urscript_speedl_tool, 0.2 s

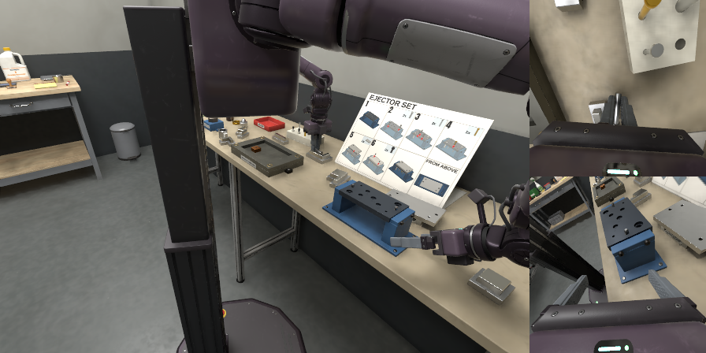R 346 443 485, -50 57 65, 86 28 42, 110. L 224 484 1111, 0 100 0, 92 0 38, 11. Base. Camera 510, 0 49 87, 100 -1 0

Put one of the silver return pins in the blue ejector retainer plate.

speedl(in_tool([0.000, 0.000, 0.000, 0.00, 0.00, 0.00]), a=5) # right
rq_move(0) # right
speedl(in_tool([0.002, -0.003, -0.032, 0.00, 0.00, 0.00]), a=5) # left
rq_move(255) # left
set_base([0.000, 0.000, 0.00])
